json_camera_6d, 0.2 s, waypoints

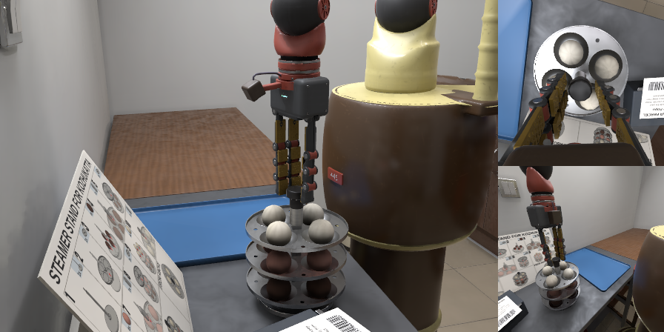R 80 32 796, 2 95 32, 50 27 -82, 40. Camera 490, -2 -95 -31
{"arm": {"position": [0.080, 0.032, 0.796], "rotation": [0.865, -0.177, 0.469, 0.501, 0.267, -0.823], "gripper": 0.040}}

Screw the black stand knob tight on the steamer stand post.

{"arm": {"position": [0.079, 0.031, 0.796], "rotation": [0.828, -0.195, 0.525, 0.560, 0.247, -0.791], "gripper": 0.000}}
